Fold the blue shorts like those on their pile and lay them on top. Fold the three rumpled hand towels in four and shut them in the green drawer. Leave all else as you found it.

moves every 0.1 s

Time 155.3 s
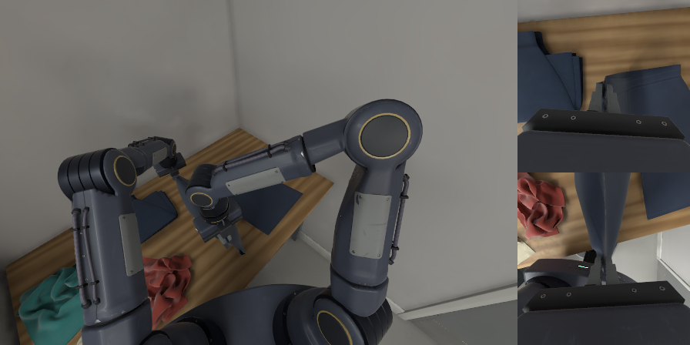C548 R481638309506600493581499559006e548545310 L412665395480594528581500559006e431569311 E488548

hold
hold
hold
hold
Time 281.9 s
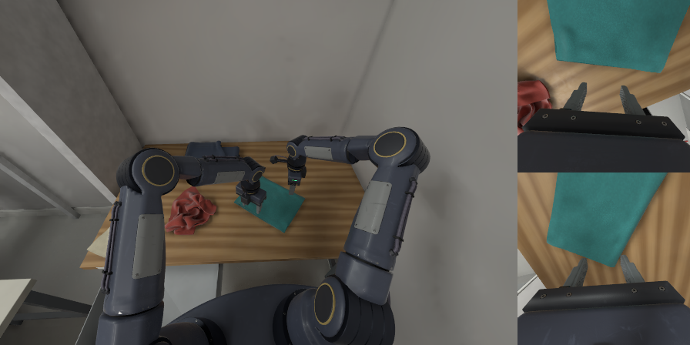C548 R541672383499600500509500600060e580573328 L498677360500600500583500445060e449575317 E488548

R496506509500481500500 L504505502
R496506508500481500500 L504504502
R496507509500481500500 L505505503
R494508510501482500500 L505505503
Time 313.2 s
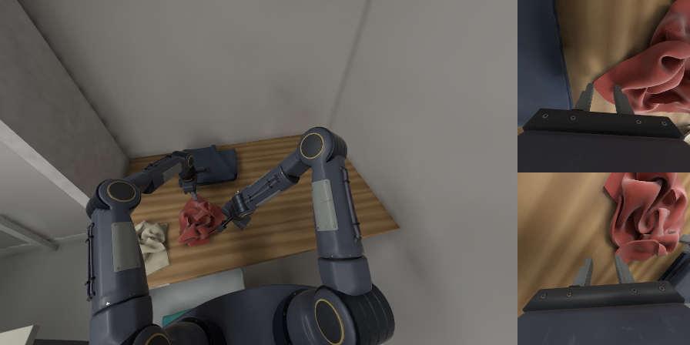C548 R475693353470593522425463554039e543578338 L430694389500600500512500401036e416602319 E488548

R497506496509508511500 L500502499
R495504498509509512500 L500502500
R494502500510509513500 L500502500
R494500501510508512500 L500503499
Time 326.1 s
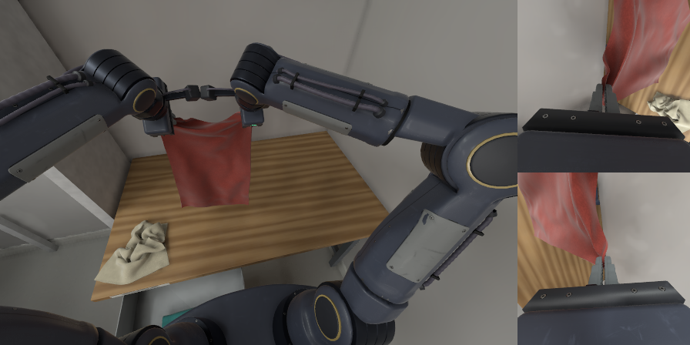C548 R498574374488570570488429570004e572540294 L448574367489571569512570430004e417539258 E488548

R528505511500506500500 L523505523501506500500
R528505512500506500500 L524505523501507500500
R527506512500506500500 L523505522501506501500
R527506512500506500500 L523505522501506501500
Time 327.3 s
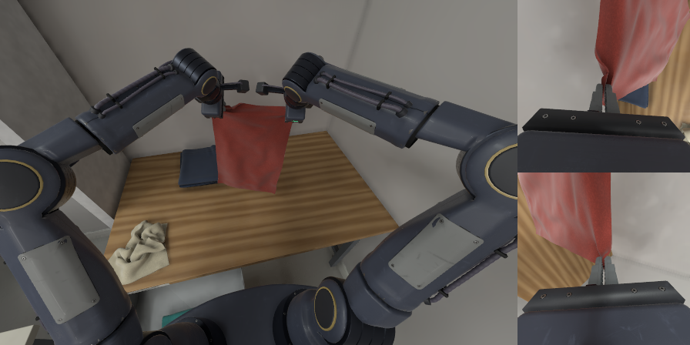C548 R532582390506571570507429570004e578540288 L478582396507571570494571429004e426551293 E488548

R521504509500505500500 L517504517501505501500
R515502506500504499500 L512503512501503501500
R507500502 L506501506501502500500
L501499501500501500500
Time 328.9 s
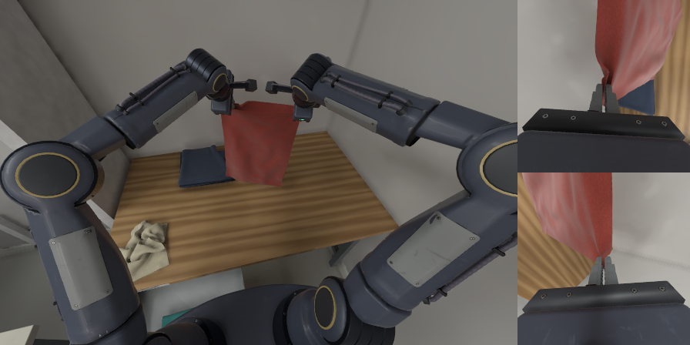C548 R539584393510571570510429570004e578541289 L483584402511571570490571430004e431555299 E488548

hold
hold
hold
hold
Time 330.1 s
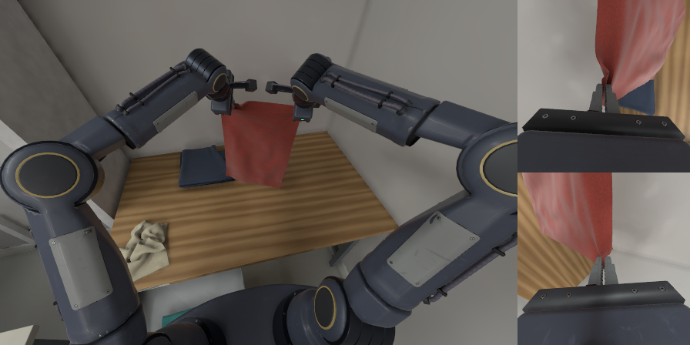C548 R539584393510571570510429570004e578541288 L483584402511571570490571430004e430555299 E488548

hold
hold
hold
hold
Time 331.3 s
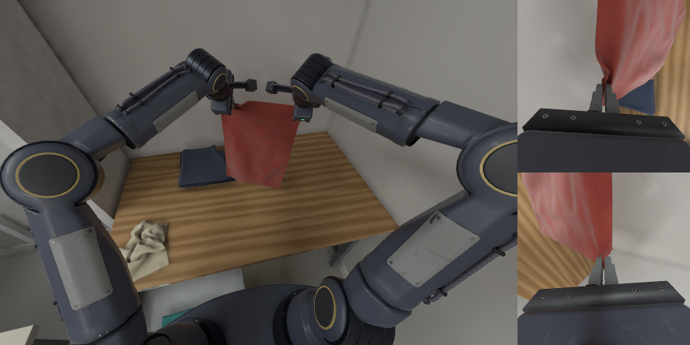C548 R539584393510571570510429570004e578541288 L483584402511571570490571430004e430555299 E488548

hold
hold
hold
hold
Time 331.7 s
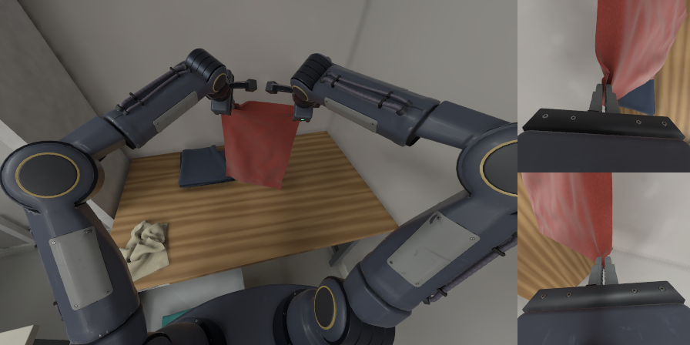C548 R539584393510571570510429570004e578541288 L483584402511571570490571430004e430555299 E488548

hold
hold
hold
hold
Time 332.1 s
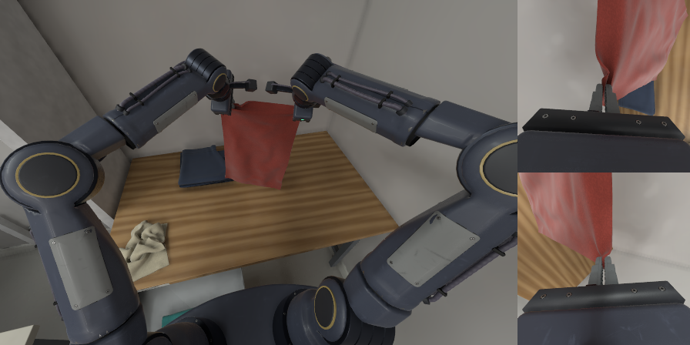C548 R539584393510571570510429570004e578541288 L483584402511571570490571430004e430555299 E488548

R500506498 L499506498e497504503
R500514496 L499513496
R500522493 L499522493
R499526490499500500500 L498527489499500500500
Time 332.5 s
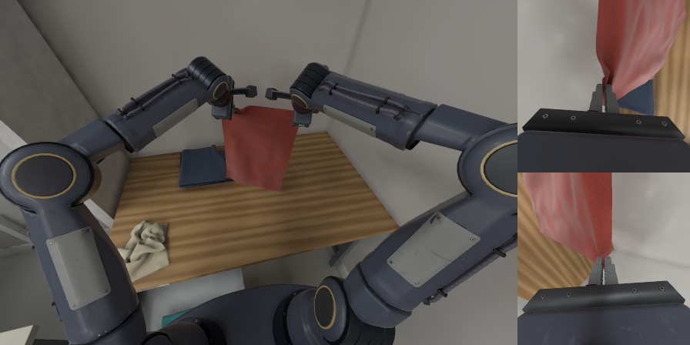C548 R539589392510571570510429570004e578541288 L483589401511571570490571430004e428555299 E488548

R498529486 L497529485
R497528482498500500500 L497527483498500501500
R497523477497500500500 L497524478497500501500
R497519473497500501500 L496520473496500501500
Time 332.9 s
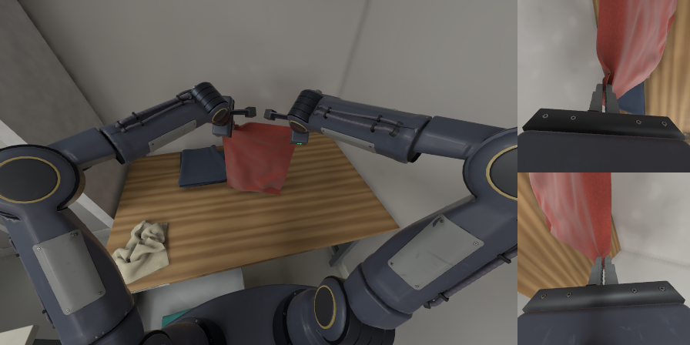C548 R537601385510573568511431572004e578540285 L482600395510573568490569428004e425554295 E488548

R496518470496500501500 L495518470496501501500
R495518469495500500500 L494517469496501501500e489495488
R495517470495500500500 L495517470495500501500
R495517471495500501500 L496517471494500501500
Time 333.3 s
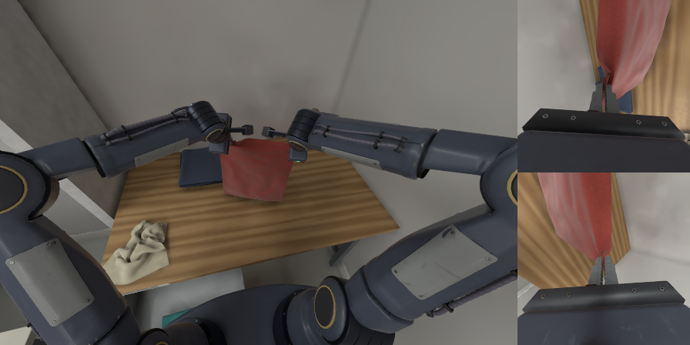C548 R536609374509577564511436576004e578538280 L480608383510576564489565424004e420551290 E488548

R496517470494500501500 L496517470494500501500
R496516469494500500500 L496517469494500501500
R496517469494500500500 L496517469494500501500
R496519470494500501500 L496518469494500501500
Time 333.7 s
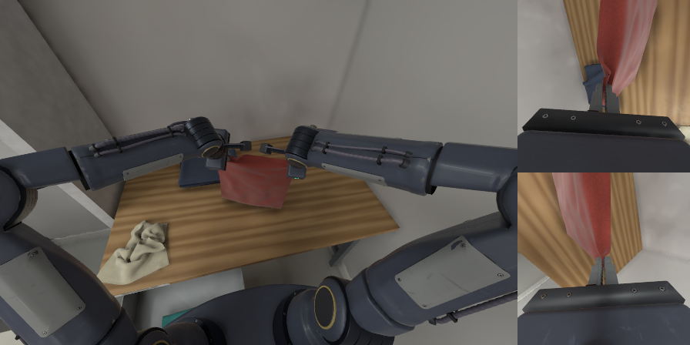C548 R534615363508581558512441580004e577537275 L479615372509581558488559420004e418549284 E488548

R496519471494501501500 L496519470493500501500
R496519472493500501500 L496520472493500501500
R496520472493500501500 L496521472492500501500
R496522472492500501500 L496522472492500501500
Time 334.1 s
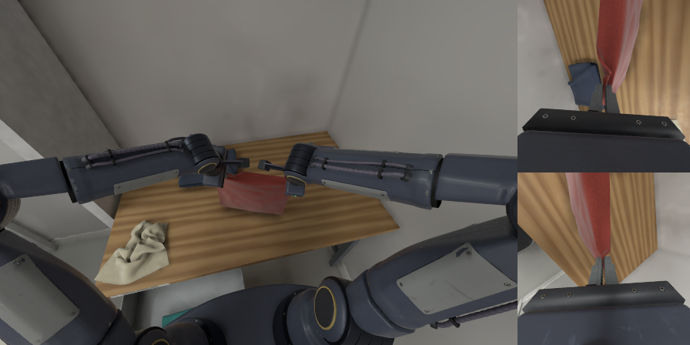C548 R532624350507587549513450586004e577537273 L477624359508586550488550414004e417547281 E488548

R497523473492500501500 L497522473492500501500e495503502
R497524474492500501500 L497524475492500502500e496504504
R497526476492500501500 L497525476491500502500
R497527478491500501500e504505520 L498527478490500501500
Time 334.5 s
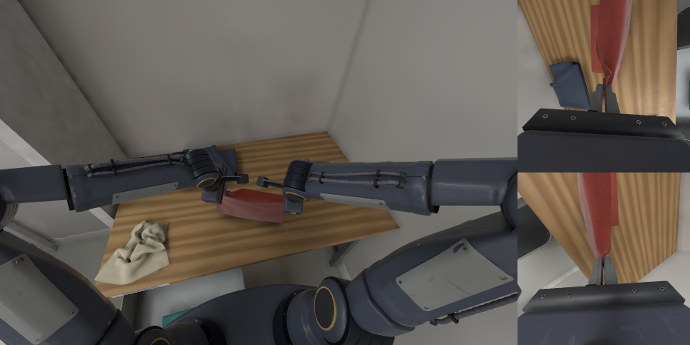C548 R530633341506591541514459590004e577537276 L475633350506591541487542410004e415548282 E488548

R498528480489500501500 L498528480489500501500
R498529482487500502500 L498529482488500502500
R498524487489500502500 L498524486489500502500
R499517491492500501500 L499517490492500501500
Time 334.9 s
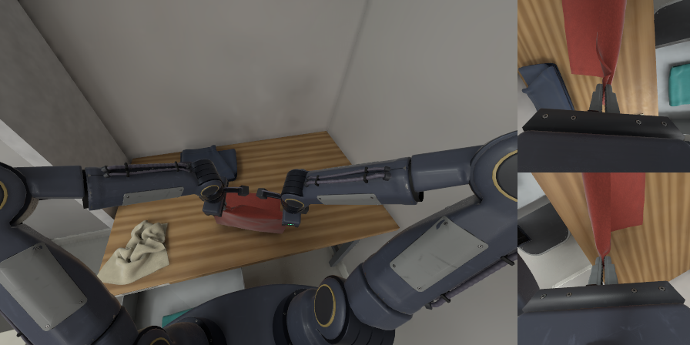C548 R529647333503597524515476596004e579540287 L474646342504597525486525404004e415552288 E488548

R500508495 L499508494496500500500
R500502497
hold
L500499499499500501500
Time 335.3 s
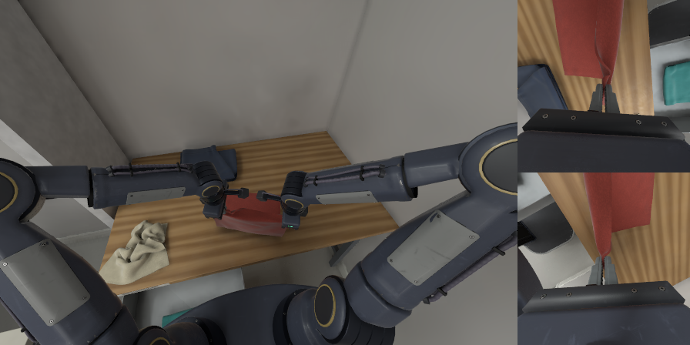C548 R529649332503598521515479597004e579541289 L474648340504598521486522403004e415553289 E488548

hold
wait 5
L500500499
L500500500
R500502503498499500500 L500502503499500500500
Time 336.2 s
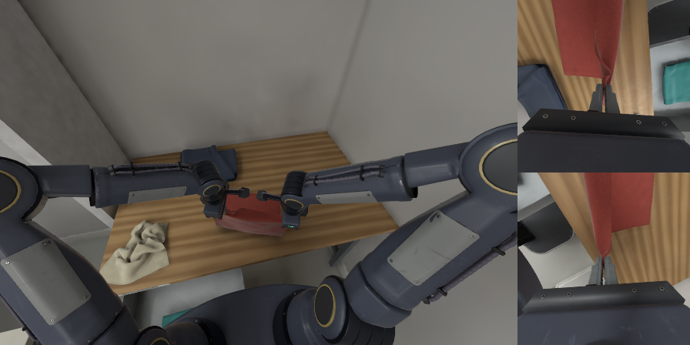C548 R529649332503598521515479597004e579541289 L474649341503598521486521403004e416554290 E488548

R500505509496499500500 L499505506498499500500
R500508517494498501500 L499508512496498500500
R500510521493498501500 L499510516496498500500
R501512523493497501500 L499512518495497501500
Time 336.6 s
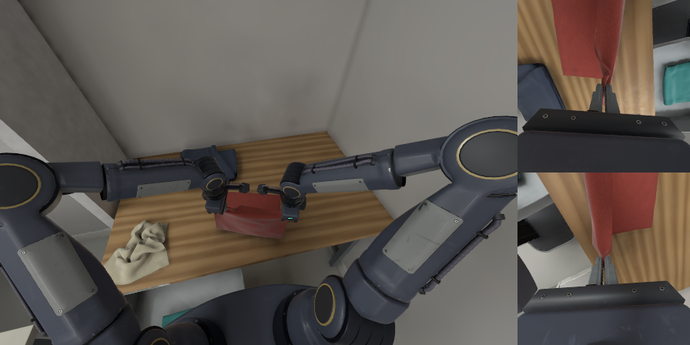C548 R529652338501599513512487598004e581546298 L474652346503599516488516402004e416557295 E488548

R500513523493497501500 L499513517495497501500
R501513522493498501500 L499513518496498501500
R500514522492499500500 L498513519497498500500
R499514522492499500500 L498513520497499500500
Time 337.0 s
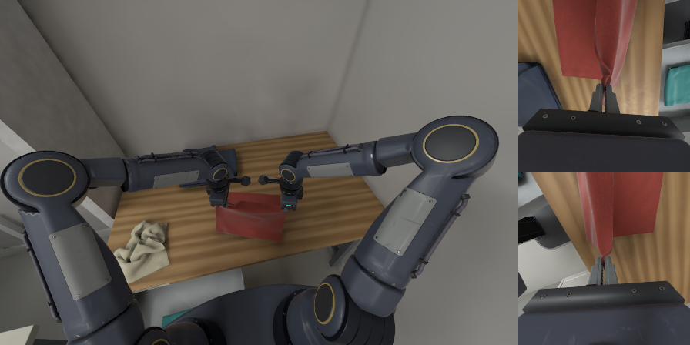C548 R529658348500600502509498600004e582554310 L474658354501599510491510401004e418564303 E488548

R498514522492499501500 L499514521497500500500
R499515522492500501500 L499515521497500501500e505523519
R499515522493500500500 L498516521497500501500
R498515521493500500500 L498516521
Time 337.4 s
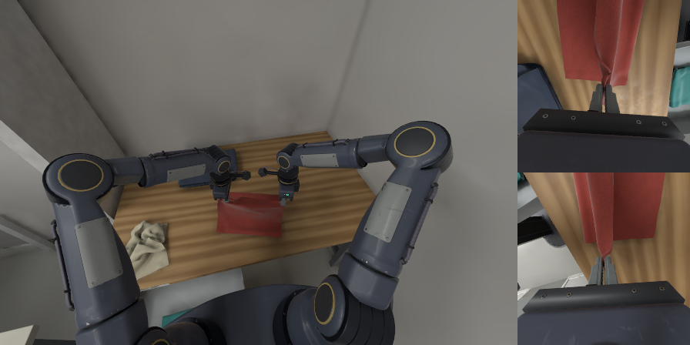C548 R529664358498599490508510599004e581565321 L473664363500600505492505400004e421573310 E488548

R498515520492500500500 L499515520498500500500
R499518519492500500500e495532524 L499516520498500500500
R499519520493500501500 L499518520497500500500
R499519519494500501500 L500519519
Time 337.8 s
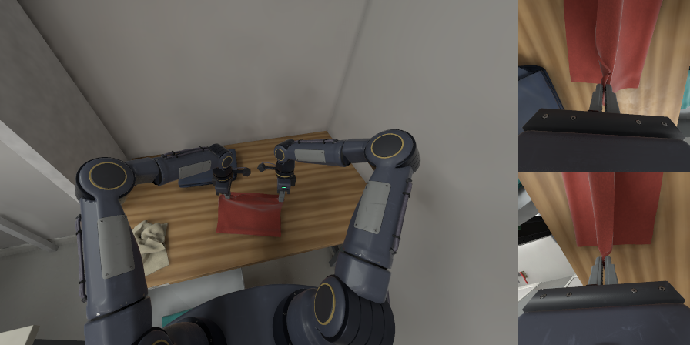C548 R529672366498598479508522597004e579577331 L473671372501600502491502400004e425582316 E488548

R500519518494500500500 L500520518498500501500
R500519517494500500500 L499520517
R500520517494500500500 L499520517498500500500
R500521516494500500500 L499521516498500500500
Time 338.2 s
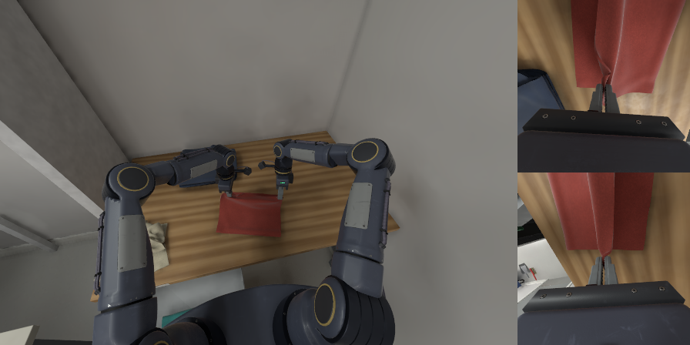C548 R529680374497595469508531595004e575589338 L473680379500600499491499400004e430591321 E488548

R500522515493500501500 L500522515498500500500
R500522514493500501500 L500522514498500500500
R500522513494500500500 L500523513
R500519510495500500500 L500520510498500501500
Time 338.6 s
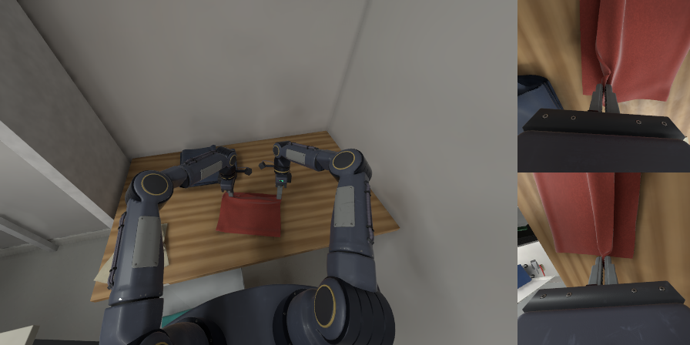C548 R529690380496591460508540591004e568602343 L473690386500600496492496400004e436602325 E488548

R501515507496500500500 L500514507
R501507503 L500506502
hold
R499499498
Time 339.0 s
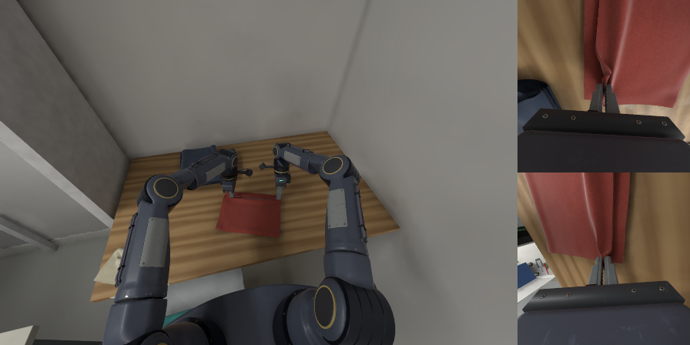C548 R529694383495590456508544590004e564608345 L474694388499600495491495400004e439607326 E488548

hold
hold
R500502502 L500504498
R501505505 L500508497
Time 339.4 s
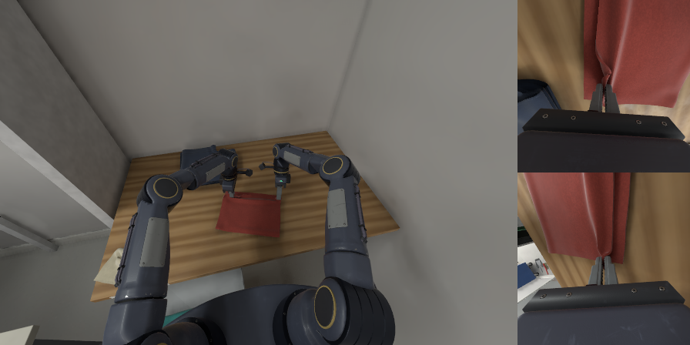C548 R529694383496590457508544590004e564609345 L474694388499600495491495400004e439607326 E488548

R501507505 L500510497501500500500
R501506505 L499509497
R500504503
L499502498
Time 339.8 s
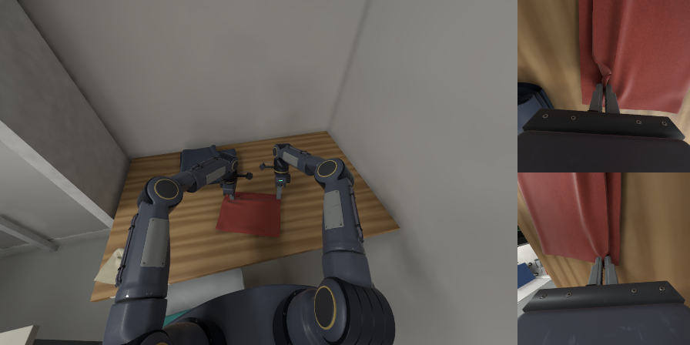C548 R530697385495590456508544589004e562612346 L474698387500600496492496400004e439608326 E488548

L500500499500500500500
hold
R500499499500500500503 L499500499501500500515
R500499500 L499500500501500500504
R500499501501500500505 L499500502501500500510
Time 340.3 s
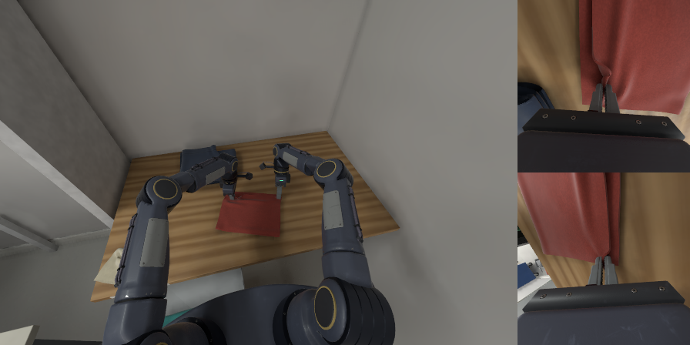C548 R530697386495590456508544589004e561613346 L474698388500600497492497400007e438608326 E488548

R500499501 L500500503
R500498500500500500504 L501499502
R500497500 L501499502501500500508
R499497501500500500504 L500499502501500500514
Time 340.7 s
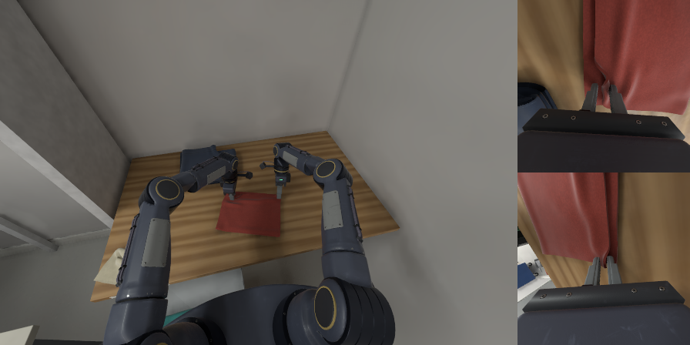C548 R530697386495590456508544589012e561613346 L474698389500600498492498400022e439609326 E488548

L499499502501500500500
R499498500500500500504 L499499503501500500508
R500498501 L500499503
R500498501 L500499502501500500500
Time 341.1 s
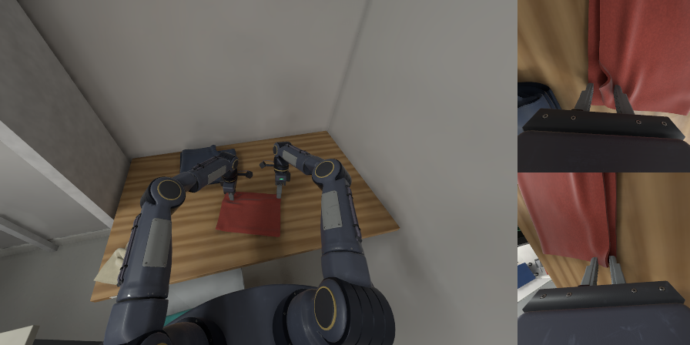C548 R530696387495590456508544589020e560613346 L474698391500600499492499400036e440610326 E488548

L500499501
hold
hold
R500497503504500499504 L500494500501500500504
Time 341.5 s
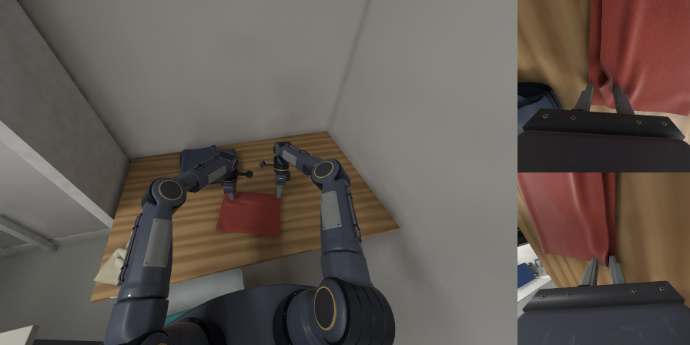C548 R530696388495590456508544589020e560613346 L474698391500600499492499400036e441610326 E488548

R501494507508500499500 L500489501
R501490511513500499500 L499483501
R501488512516499499509 L500481499500499499506
R500485509514494500500 L500479497500494499500e495490498
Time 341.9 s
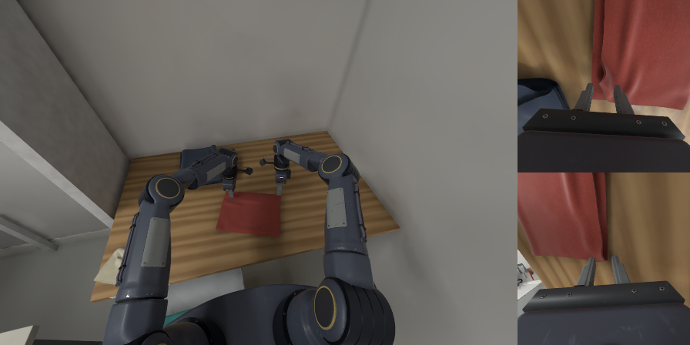C548 R530693392497596471508529595029e564605344 L474692392500600500492500400036e440606326 E488548

R499484504511489501506e511483495 L500481493500489500508e493490499
R496483502509485502500 L500482488500485500500
R494482501508484502505 L501482482500483500510
R492482500507484501500 L502483477500483500500
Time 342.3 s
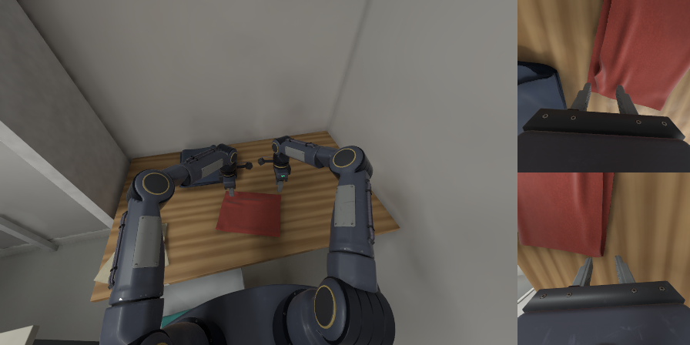C548 R529686394499599485489515598040e568597342 L474685388500600500512500401046e435599324 E488548

R491484499507484501506 L503486475500485500500
R490486499507484501500 L504488473500484500500
R489488498507484502504 L504490472499484500504
R489491499506484502500 L504493473499484500500
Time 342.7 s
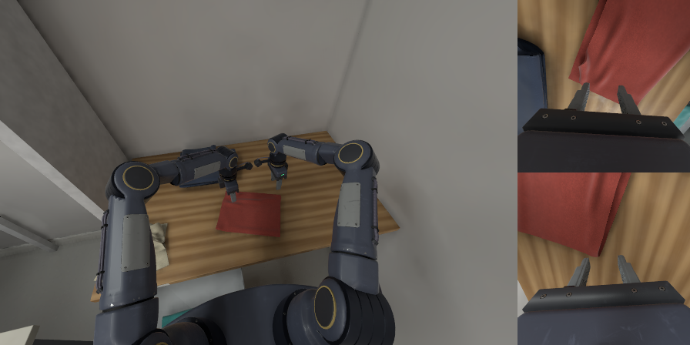C548 R525681394500600495466505594050e569590340 L476680377500600500535500406050e431588321 E488548

R490495498505484501500 L504496477500484500500
R489498498503484501500 L504498480500483500500
R489499497502483500503 L504499482500483500500
R489499496501482500500 L506499483500482499500
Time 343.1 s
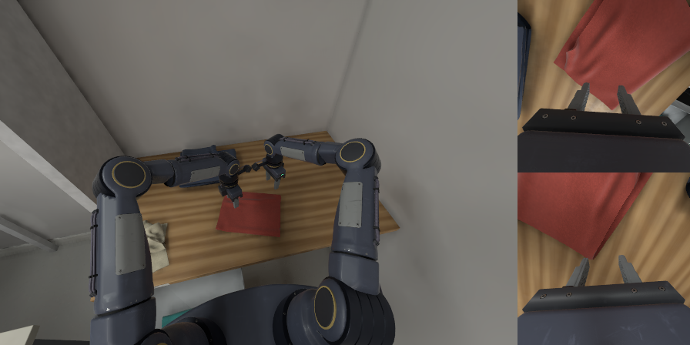C548 R521680394499600500444500583053e569589340 L477679368500600501556501417050e431582318 E488548

R488498496500482500500 L507500484499483499504
R487499495500482500500 L508499484500482500500
R486499495500483500500 L508499484500482500505e505493498
R485499495500483500500 L509499484500483500500e505495499
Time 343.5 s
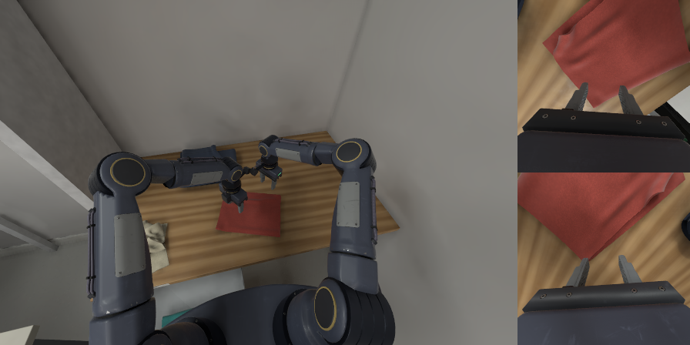C548 R516679392499600500425500566053e566590341 L481679362500600500576500435055e433577316 E488548

R484499496500482500504 L510499485500483500500
R484500495500482500500 L511499485500483500500
R484500495500483500505e491508504 L512499485500482500503
R482499494500483500500e491509504 L513499484500482500500
